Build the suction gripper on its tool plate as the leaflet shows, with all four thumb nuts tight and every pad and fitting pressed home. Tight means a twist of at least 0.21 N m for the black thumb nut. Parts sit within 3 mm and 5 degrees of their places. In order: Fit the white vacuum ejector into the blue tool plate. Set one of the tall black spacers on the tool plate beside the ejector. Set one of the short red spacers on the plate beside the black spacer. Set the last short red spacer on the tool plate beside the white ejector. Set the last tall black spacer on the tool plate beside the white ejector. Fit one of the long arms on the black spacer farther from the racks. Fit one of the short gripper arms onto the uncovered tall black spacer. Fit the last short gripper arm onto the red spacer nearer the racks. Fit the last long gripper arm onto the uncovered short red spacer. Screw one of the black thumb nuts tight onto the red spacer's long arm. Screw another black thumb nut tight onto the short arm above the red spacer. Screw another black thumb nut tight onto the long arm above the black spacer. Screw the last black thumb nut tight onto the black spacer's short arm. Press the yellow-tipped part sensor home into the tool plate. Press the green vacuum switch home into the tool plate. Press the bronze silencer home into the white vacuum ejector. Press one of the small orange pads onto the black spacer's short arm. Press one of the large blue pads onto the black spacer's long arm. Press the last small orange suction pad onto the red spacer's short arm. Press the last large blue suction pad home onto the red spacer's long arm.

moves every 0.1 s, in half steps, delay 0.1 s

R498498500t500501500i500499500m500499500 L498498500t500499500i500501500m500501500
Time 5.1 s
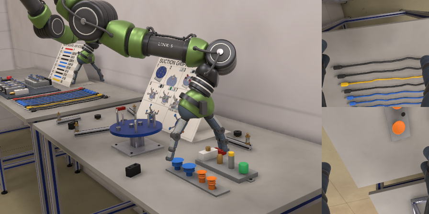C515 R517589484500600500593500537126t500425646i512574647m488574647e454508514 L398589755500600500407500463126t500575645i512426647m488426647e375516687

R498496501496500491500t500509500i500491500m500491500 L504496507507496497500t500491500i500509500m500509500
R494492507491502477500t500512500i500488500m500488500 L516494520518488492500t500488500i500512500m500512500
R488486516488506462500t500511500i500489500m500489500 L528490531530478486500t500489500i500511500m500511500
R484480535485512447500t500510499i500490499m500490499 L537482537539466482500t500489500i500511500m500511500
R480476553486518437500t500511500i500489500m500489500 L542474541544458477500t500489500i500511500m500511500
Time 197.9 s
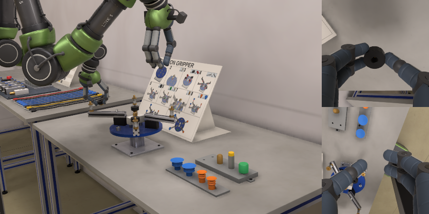C515 R497537515500600500442500419023t500480645i512520647m488520646e421535513 L428596664529593522405530494021t500520645i512483647m488481647e355535612

L541458384462434458500
L542460382455436465500
L544464383448436476500
L544466383444436485500
L546468383443434497500
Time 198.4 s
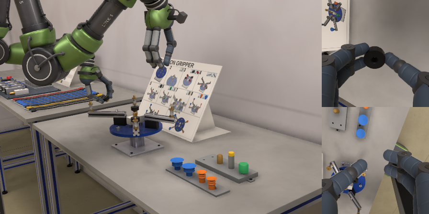C515 R497537515500600500442500419023t500480645i512520647m488520646e421535513 L438587639543589515431543442021t500520645i512483647m488481647e345533611

L547470384445434508500
L547474384450432519500
L547478384456432529500
L547482386467430537500
L545486387477430544500
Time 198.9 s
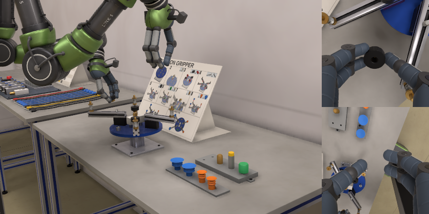C515 R497537515500600500442500419023t500480645i512520647m488520646e421535513 L448582614529596502469511406021t500520645i512483647m488481647e350534617

L540492398488438544500
L532500417495450538500
L521504443498464526500
L511504470499480514500
L503502488
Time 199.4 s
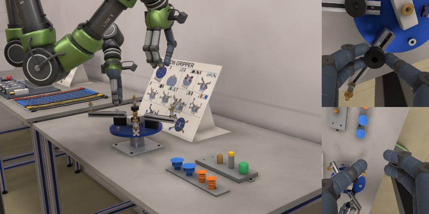C515 R497537515500600500442500419023t500480645i512520647m488520646e421535513 L454581596501600502506502400021t500520645i512483647m488481647e367536620

hold
hold
hold
hold
L498504500
L496508499501500502500
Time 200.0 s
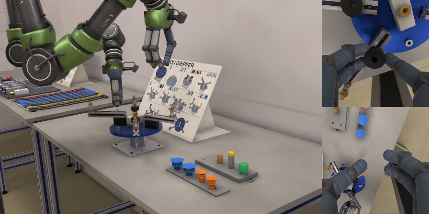C515 R497537515500600500442500419023t500480645i512520647m488520646e421535513 L455581595500600501508501400021t500520645i512483647m488481647e368536620

L492510500501500504500
L494512501
L494512501
L498514500
L498514500
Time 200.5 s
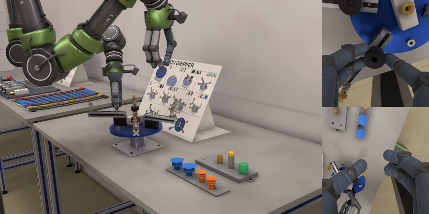C515 R497537515500600500442500419023t500480645i512520647m488520646e421535513 L454584595498600502508502400021t500520645i512483647m488481647e368536620

L498512500
hold
L498498500
hold
hold
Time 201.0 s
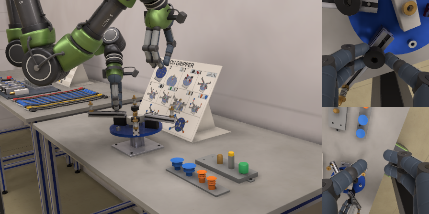C515 R497537515500600500442500419023t500480645i512520647m488520646e421535513 L454585595498600502508502400020t500520645i512483646m488481647e368536620

Lt500491497m500510496
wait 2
Lt500493498i500506498m500507498
L498498500t500498499i500502499m500503499
L498496500499500498500t500501500i500499500m500499500
L496494501497500495500t500502500i500498500m500498500
L496494509t500503500i500497500m500497500
L490494518497500497500t500504500i500496500m500496500
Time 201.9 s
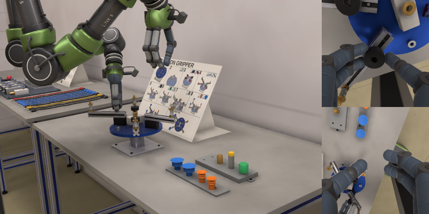C515 R497537515500600500442500419023t500480645i512520647m488520646e421535513 L454585595499600501508501400024t500521645i512481647m488479647e367536620

L469498526t500506500i500494500m500495500
L453498534t500504500m500497500
L461500553t500501500
L489500567
L530500558t500496500
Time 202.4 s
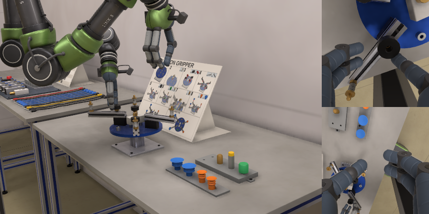C515 R497537515500600501442500419023t500480645i512520647m488520646e421535513 L449584600500600499508499400040t500532646i512475647m488475647e361536620

L562500535
L574500492t500495499
L556502451
L511502433t500503501
L466500435t500506502
